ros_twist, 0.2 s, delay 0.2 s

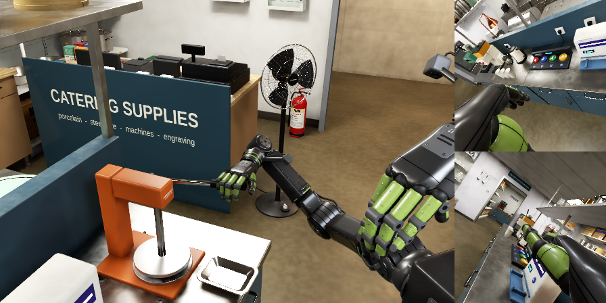R 273 -577 290, 45 47 -76, 59 48 65, 0, tips 65 96 80, 23 81 105, 5 85 111, -14 78 106, -32 69 91. L 292 -5 643, 0 0 -100, -100 0 0, 96, tips 15 12 123, 21 -106 124, 4 -106 125, -13 -107 122, -28 -104 102. Camera 653 301 970, -33 -82 -47, -93 37 0

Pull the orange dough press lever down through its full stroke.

right_twist: {linear: {x: 0.001, y: 0.003, z: 0.049}, angular: {x: 0.24, y: 0.01, z: 0.03}}
right_gripper: {position: 0.000}
right_thumb: {thumb_x: 0.000, thumb_y: 0.000, thumb_z: 0.000}
right_index: {index_x: -0.003, index_y: -0.005, index_z: -0.001}
right_middle: {middle_x: 0.000, middle_y: 0.000, middle_z: 0.000}
right_ring: {ring_x: 0.000, ring_y: 0.000, ring_z: 0.000}
right_little: {little_x: 0.000, little_y: 0.000, little_z: 0.000}
left_twist: {linear: {x: 0.000, y: 0.000, z: 0.000}, angular: {x: 0.00, y: 0.00, z: 0.00}}
left_gripper: {position: 0.096}
left_thumb: {thumb_x: 0.000, thumb_y: 0.000, thumb_z: 0.000}
left_index: {index_x: 0.000, index_y: 0.000, index_z: 0.000}
left_middle: {middle_x: 0.000, middle_y: 0.000, middle_z: 0.000}
left_ring: {ring_x: 0.000, ring_y: 0.000, ring_z: 0.000}
left_little: {little_x: 0.000, little_y: 0.000, little_z: 0.000}
